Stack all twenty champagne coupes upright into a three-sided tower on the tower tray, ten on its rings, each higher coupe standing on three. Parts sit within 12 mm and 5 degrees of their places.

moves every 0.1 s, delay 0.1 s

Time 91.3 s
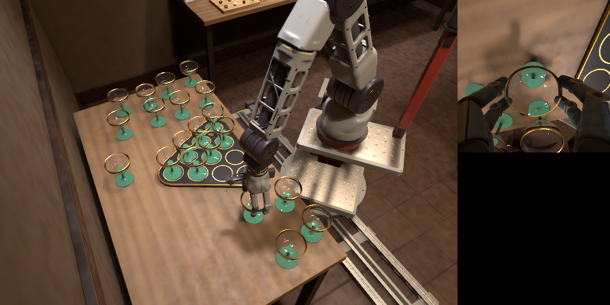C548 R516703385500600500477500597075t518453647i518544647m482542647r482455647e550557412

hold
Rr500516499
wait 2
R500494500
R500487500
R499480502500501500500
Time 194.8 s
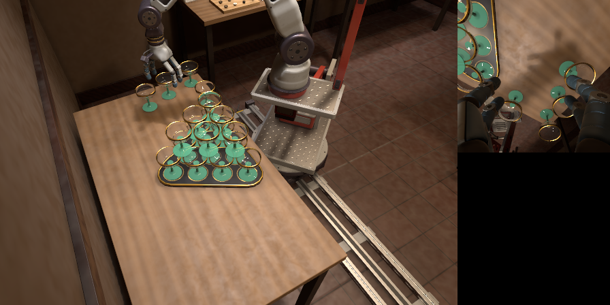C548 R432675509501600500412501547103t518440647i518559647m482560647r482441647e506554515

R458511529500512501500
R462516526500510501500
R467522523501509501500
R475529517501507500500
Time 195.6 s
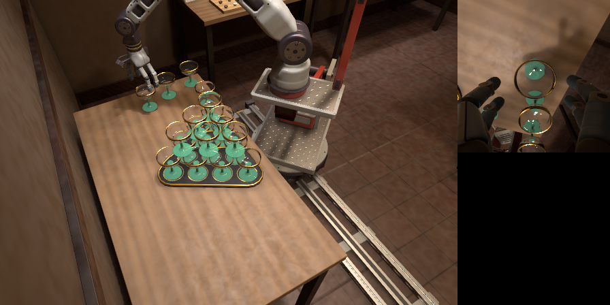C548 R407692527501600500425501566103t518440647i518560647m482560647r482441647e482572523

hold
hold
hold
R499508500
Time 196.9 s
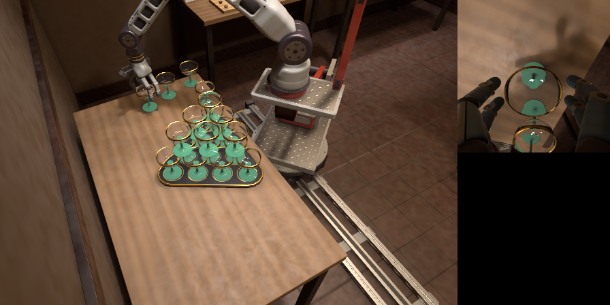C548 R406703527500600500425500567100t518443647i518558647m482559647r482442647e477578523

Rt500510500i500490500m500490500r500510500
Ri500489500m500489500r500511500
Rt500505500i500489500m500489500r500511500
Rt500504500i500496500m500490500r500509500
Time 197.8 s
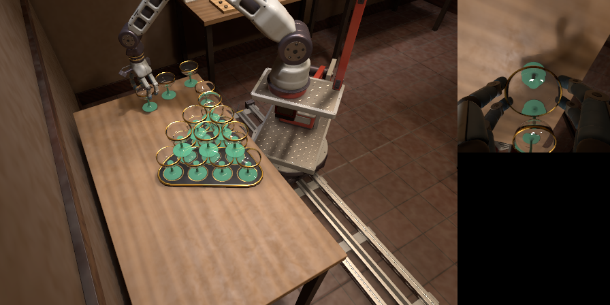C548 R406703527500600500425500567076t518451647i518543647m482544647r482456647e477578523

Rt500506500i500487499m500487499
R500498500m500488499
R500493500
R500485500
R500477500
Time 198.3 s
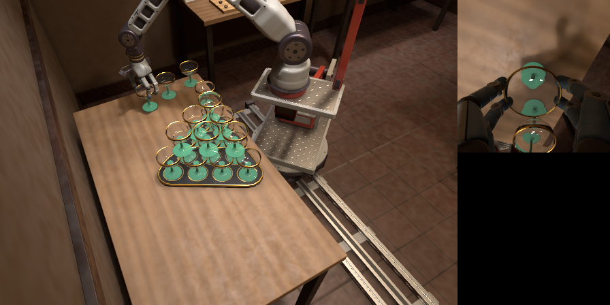C548 R406702527500600500425500567072t518453647i518541646m482542647r482456647e477577523

R500469500
R500460499
R501453498
R507450492
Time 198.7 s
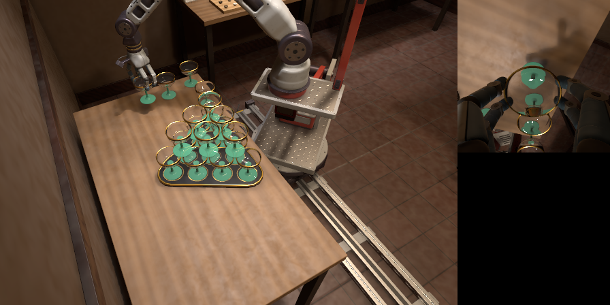C548 R406687527500600500425500567072t518453647i518541646m482542647r482456647e485569522

R515452486
R522457478500501499500
R526463472
R529467469500501500500
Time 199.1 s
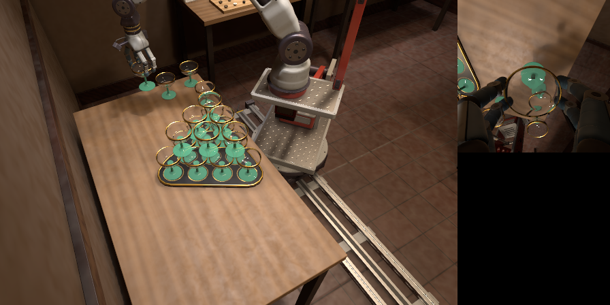C548 R412669522500600500426500567072t518453647i518541646m482542647r482456647e495561520

R531468468500501500500
R531468468
R531469467500501499500
R533472466
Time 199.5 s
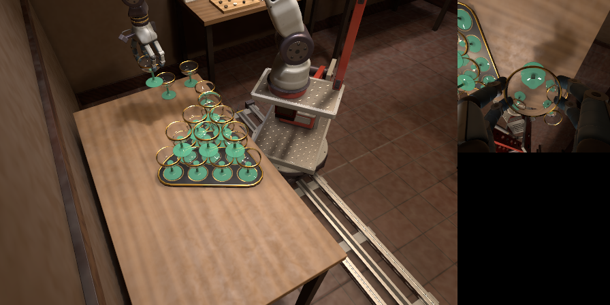C548 R426653506500600500427499568072t518453647i518541646m482542647r482456647e514550514

R534477465499501499500
R535481464499502500500
R536486463
R538491462
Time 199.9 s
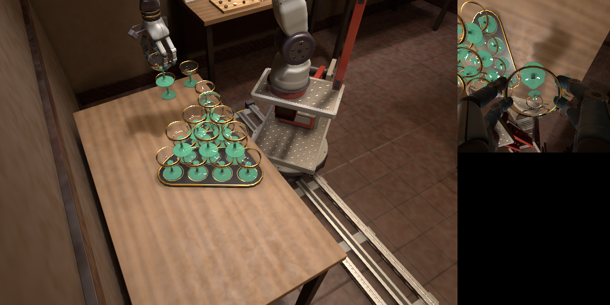C548 R441644491499600500428499570072t518453647i518541646m482542647r482456647e528545511

R538496461500501499500
R538500461
R538502460499501499500
R538502461499501500500
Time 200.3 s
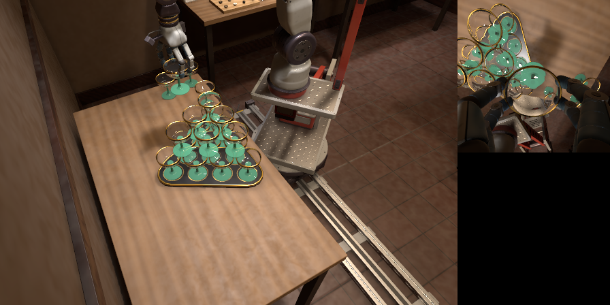C548 R458643474500600501429499570072t518453647i518541646m482542647r482456647e538542509

R538501461499502500500
R538501462
R538501462500501499500
R537502463500501499500
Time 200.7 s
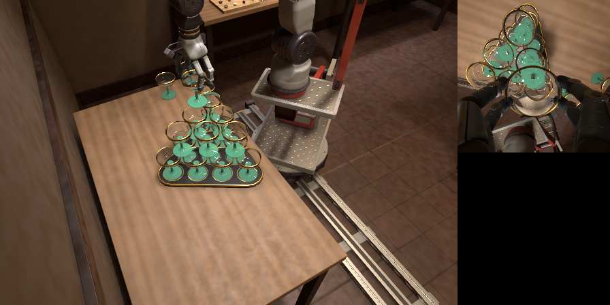C548 R474644458499600500430499572072t518453647i518541647m482542647r482456647e544542508

R535503465
R528506472
R520510479
R511512487499501500500
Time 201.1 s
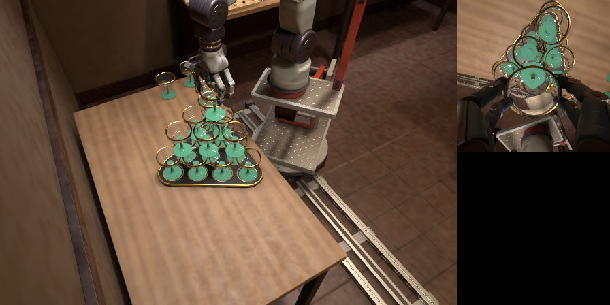C548 R487645445500600501431499572072t518453647i518541647m482542647r482456647e546542506

R505512494
R502508499
hold
R500499500
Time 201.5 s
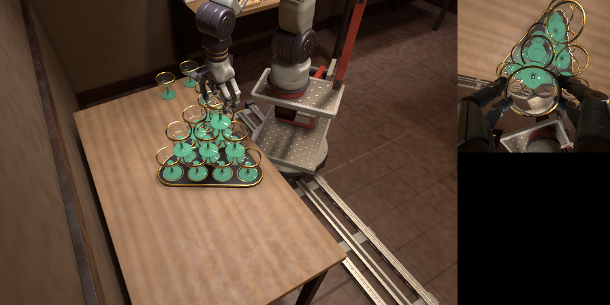C548 R490650442500600500432500573072t518453647i518541647m482542647r482456647e545542504

hold
hold
hold
R500502500
R500504500
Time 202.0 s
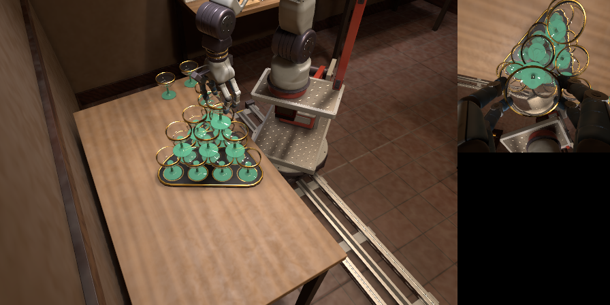C548 R490650442500600500432500573072t518453647i518541647m482542647r482456647e545542504

R500504499
R500503499
R500503500
hold
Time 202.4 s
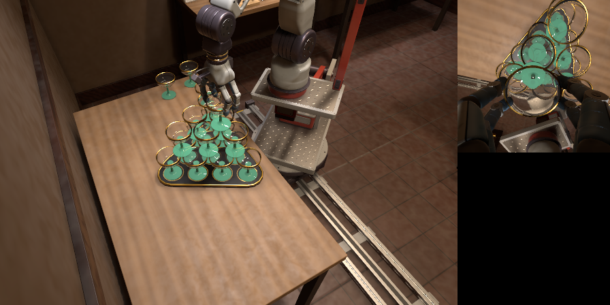C548 R490652442500600500432500573072t518453647i518541647m482542647r482456647e544542503

R500501500
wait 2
Rt500504500i500490499m500491499r500511499
Rt500501500i500497500m500497500r500504500
Rt500499500i500501500m500501500r500499500
hold
Rt500499500i500501500m500501500r500499500
Rt500499500
Rt500497500i500503500m500503500r500497500
Rt500494500i500509500m500509500r500492500
Rt500492500i500512500m500513500r500490500
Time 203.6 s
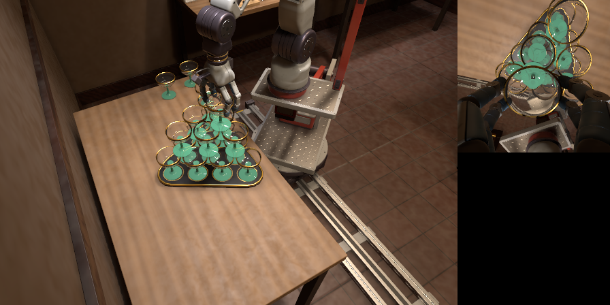C548 R490652442500600500432500573082t519448647i518547647m482547647r482451647e544542503

Rt500490500i500513500m500513500r500489500
Rr500492500
Rt500497500
Rt500501500
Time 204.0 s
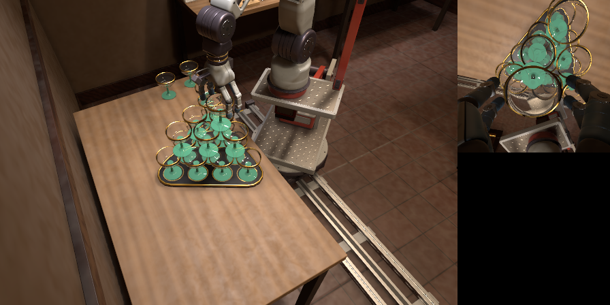C548 R490652442500600500432500573104t519439647i518559647m482559647r482440647e544542503

Rt500501500
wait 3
R500491500
R500481501
R499473501
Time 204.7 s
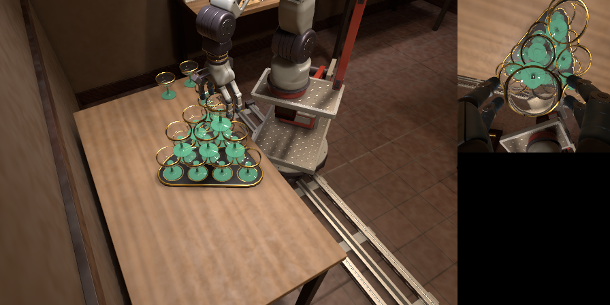C548 R490650442500600500432500573103t519440647i518560647m482559647r482440647e546542505

R497473504
R489480517
R481488532500501499500
R475495541500502499500
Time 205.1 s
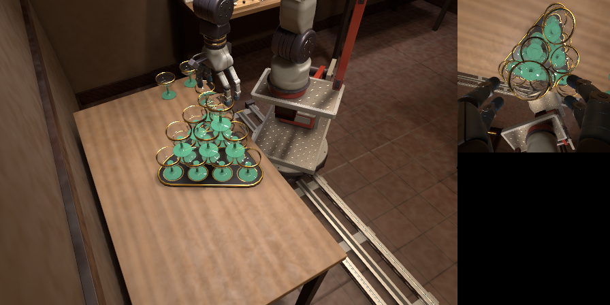C548 R487640447500600500432500573103t519440647i518560647m482559647r482440647e548541509

R474499544501502500500
R473502545501502501500
R472502545501502501500
R472505545501502500500
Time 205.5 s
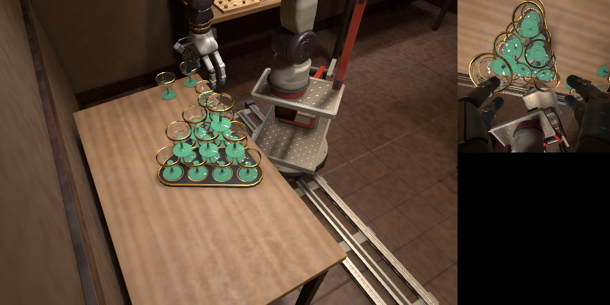C548 R475640465500600499434501575104t519440647i518560647m482560647r482440647e549541513

R472509545501502500500
R473514544500502501500
R475518543500502501500
R475521542501502500500
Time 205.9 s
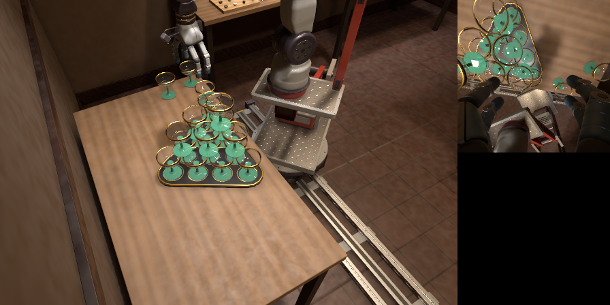C548 R464644484500600499436501577104t519440647i518560647m482560647r482440647e543541514

R475523541501502500500
R476523540501502501500
R476523540501502501500
R476523540501502501500
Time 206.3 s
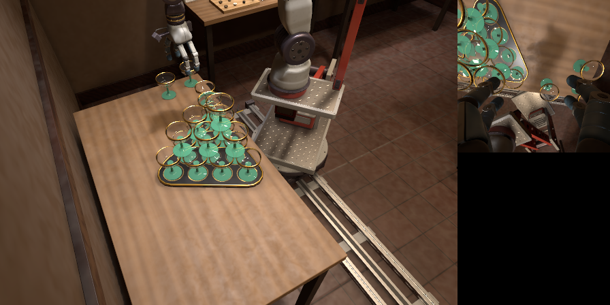C548 R453654502500600499439501579104t519440647i518560647m482560647r482440647e532543515

R476523540501502500500
R476522541501502500500
R476523541500502501500
R476523541500502501500
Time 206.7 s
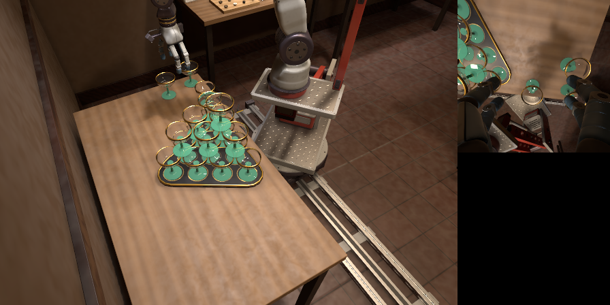C548 R443663520501600500441501581104t519440647i518560647m482560647r482440647e519548520

R476524541501502500500
R476523540501502500500
R477524538501502501500
R480528533
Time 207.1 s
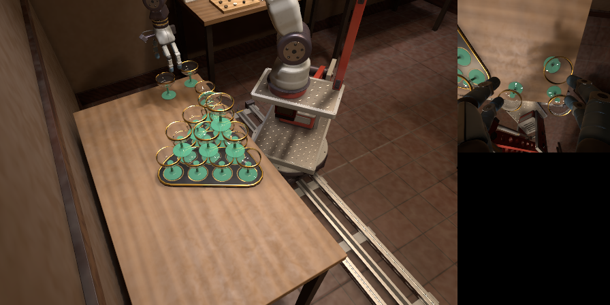C548 R434672535501600499443501582104t519440647i518560647m482560647r482440647e508553525

R484532527500501501500
R489534519
R493534511501501500500
R497530505
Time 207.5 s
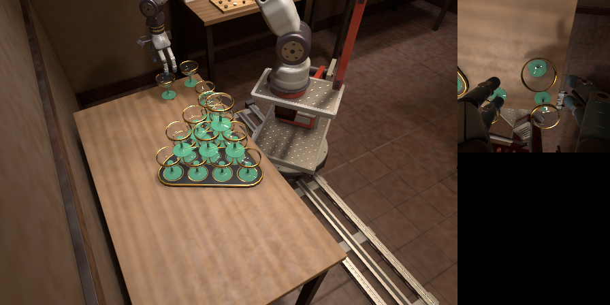C548 R426687547500600499445501583104t519440647i518560647m482560647r482440647e494562533

R498524502
R500513501
hold
hold
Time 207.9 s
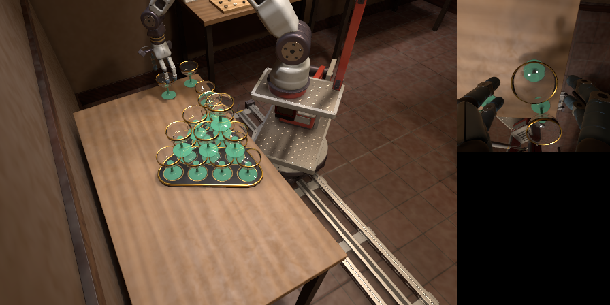C548 R426695548500600500445500584104t519440647i518560647m482560647r482440647e491565533

hold
R498508500
R497516501
R498519501
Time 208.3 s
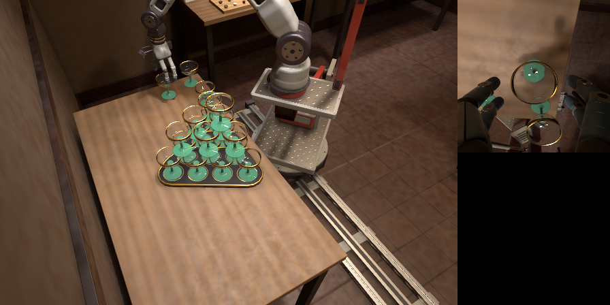C548 R426696548500600500445500584104t519440647i518560647m482560647r482440647e490566534

R500516500
R500510499
R500503500
hold
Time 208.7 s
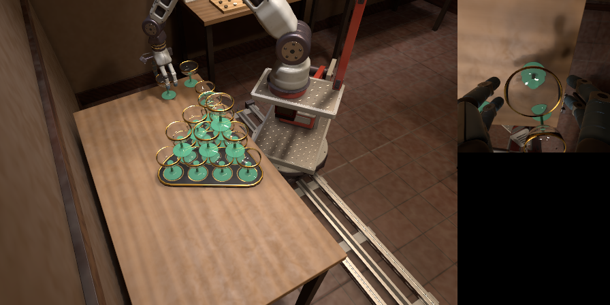C548 R425703548500600500445500584104t519440647i518560647m482560647r482440647e486570534

Rt500504500i500497500m500497500r500503500
Rt500507500i500493500m500493500r500506500
Rt500510500i500490500m500490500r500509500
Rt500509500i500489500m500489500r500511500
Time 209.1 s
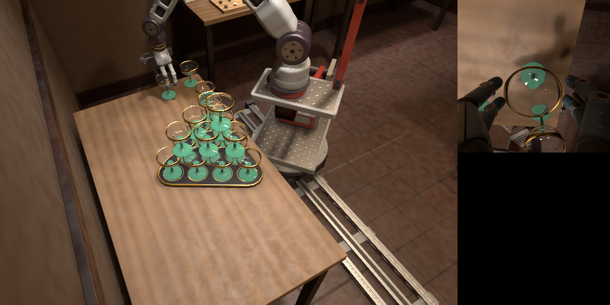C548 R425703548500600500445500584094t519445647i518555647m482555647r482444647e486570534

Rt500507500i500489500m500489500r500511500
Rt500505500i500495500m500495500r500511500
Rt500505500i500495500m500495500r500505500
Rt500506500i500499500m500496500r500499500
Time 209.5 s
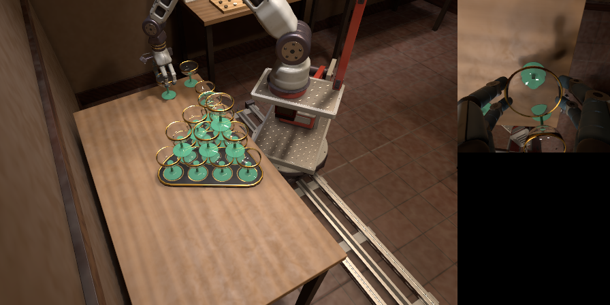C548 R425703548500600500445500584074t519455647i518545647m482544647r482455647e486570534

Rt500497500i500495500r500504500
Rt500499500i500489499m500491499r500511499
Rt500505500i500485499m500486499r500517499
Ri500486499m500486499r500516499
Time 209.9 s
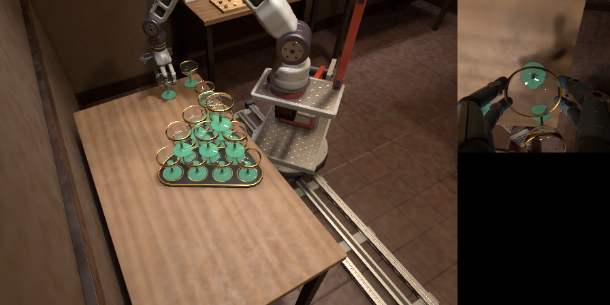C548 R425703548500600500445500584072t519454647i518542646m482541647r482455647e486570534

Rm500488499
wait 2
R500493500
R500486500
R500477500
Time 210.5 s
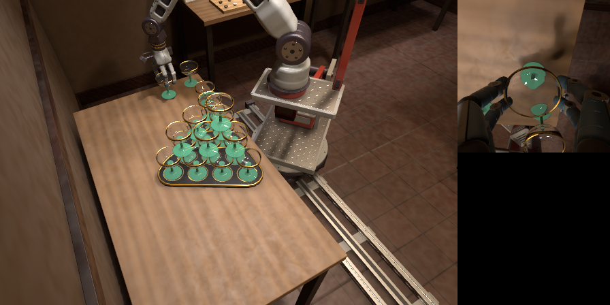C548 R425700548500600500445500584071t519455647i518542647m482541647r482455647e488568534

R500470501
R500461501
R500455499
R502451493500501500500
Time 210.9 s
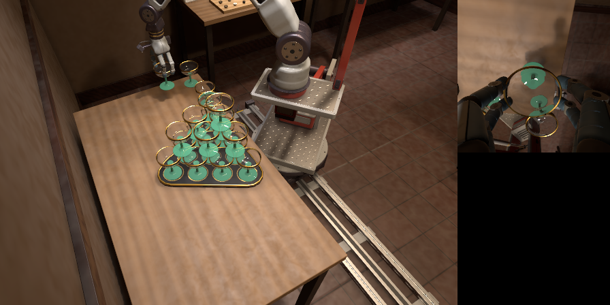C548 R425685548500600500445500584071t519455647i518542647m482541647r482455647e496561532

R504452486500502500500
R508457476500503500500
R512463466499504500500
R514469460499504499500
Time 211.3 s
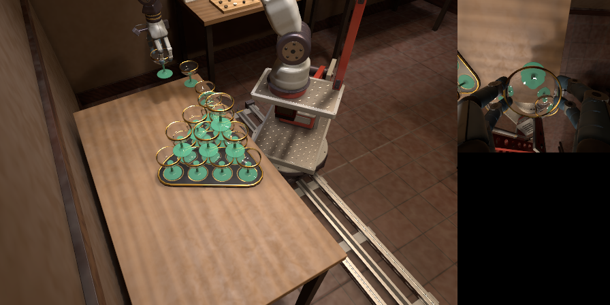C548 R429666539499600500449500586071t519455647i518542647m482541647r482455647e508553526

R514472457500504499500
R513474456500505500500
R514474455500505500500
R513474455499505500500
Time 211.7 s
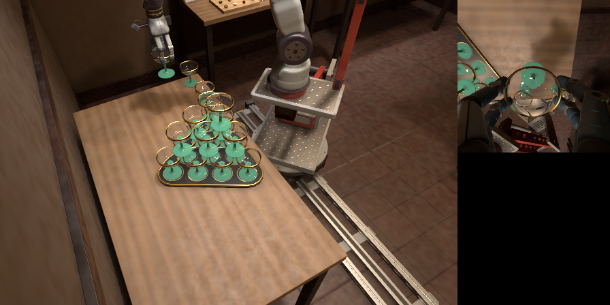C548 R434656523500600500454499589071t519455647i518542647m482541647r482455647e516549521

R514475455499505499500
R514478455500505499500
R515482453500505500500
R516487452499506500500
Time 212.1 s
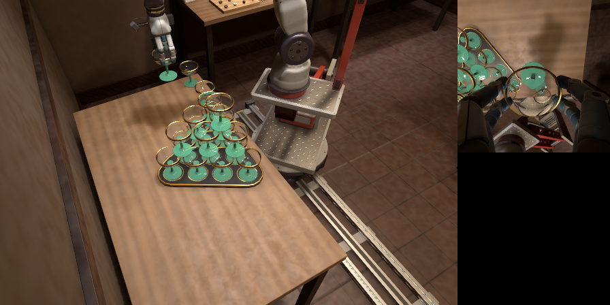C548 R441645500500600501462499592071t519455647i518542647m482541647r482455647e527545513

R517491451499506500500
R518496450499506499500
R520498450499506500500
R519500450500506500500
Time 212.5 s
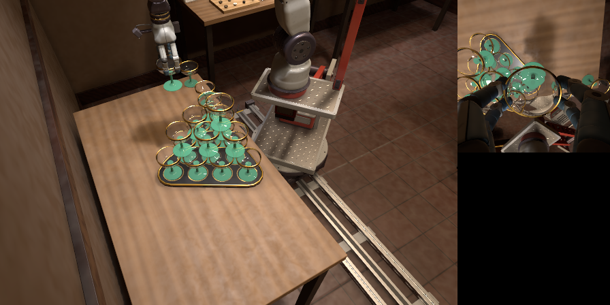C548 R447643482500600500469500595071t519455647i518542647m482541647r482455647e530544510

R519501450500506500500
R518503450499506499500
R518501451499506500500
R517501453499506500500
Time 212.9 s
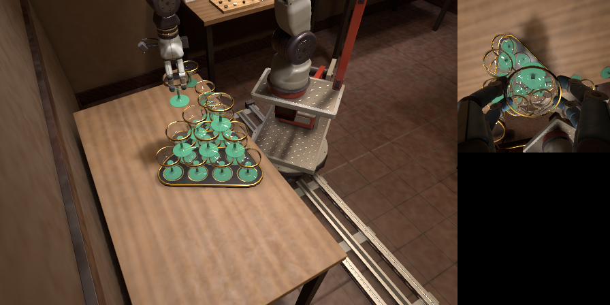C548 R456644460500600500478500598071t519455647i518542647m482541647r482455647e531545504

R517502457499506500500
R516508468
R514513479499502500500
R511514490
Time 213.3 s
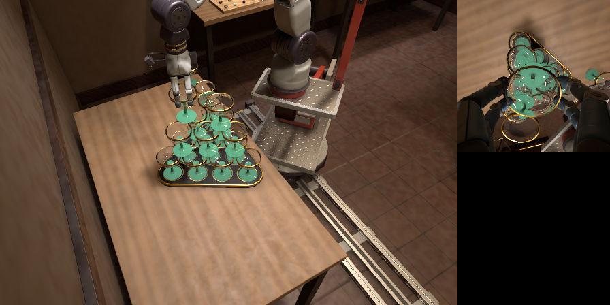C548 R463647443500600500485500599071t519455647i518542647m482541647r482455647e531546497

R508512497500501499500
R504506500
R501502500
hold
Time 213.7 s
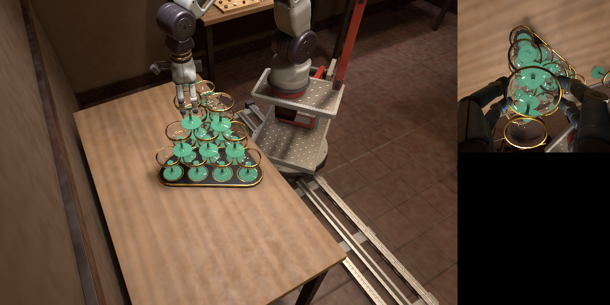C548 R465650442500600500486500599071t519455647i518542647m482541647r482455647e531546496

hold
R502501501
R504503500
R504504500
R502503500
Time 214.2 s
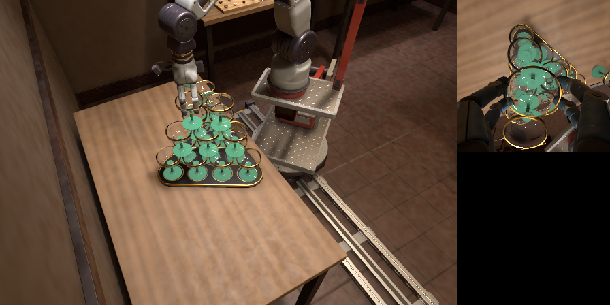C548 R466651443500600500486500599071t519455647i518542647m482541647r482455647e531546496

R501502500
R501502500
R500502500
hold
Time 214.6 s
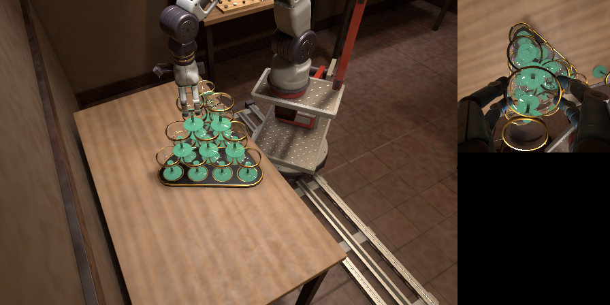C548 R467652443500600500486500599071t519455647i518542647m482541647r482455647e531546496

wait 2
Rt500503500i500494500m500494500r500508500
Rt500501500i500500501m500500501r500500501
Rt500499500i500501500m500501500r500499500
hold
Rt500499500i500500499m500500499r500499500
Rt500498500i500501500m500501500r500499500
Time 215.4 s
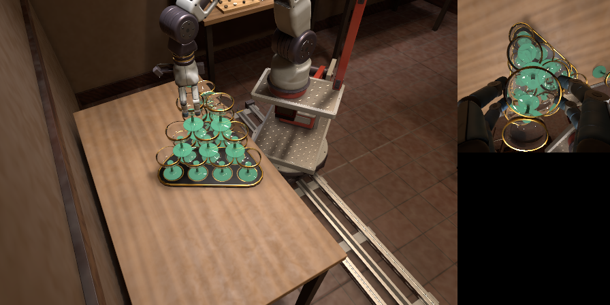C548 R467652443500600500486500599075t519453647i518544646m482543646r482453647e531546496

Rt500495500i500505500m500505500r500495500
Rt500492500i500510500m500512500r500492500
Rt500490500i500512500m500513500r500490500
Rt500491500i500511500m500512500r500491500
Ri500507500
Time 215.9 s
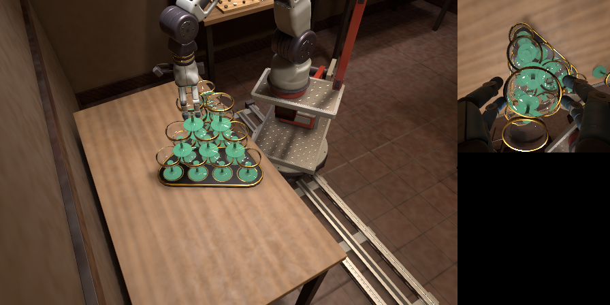C548 R467652443500600500486500599099t519442647i518556647m482556647r482443647e531546496

Rt500498500
hold
hold
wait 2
R500491500
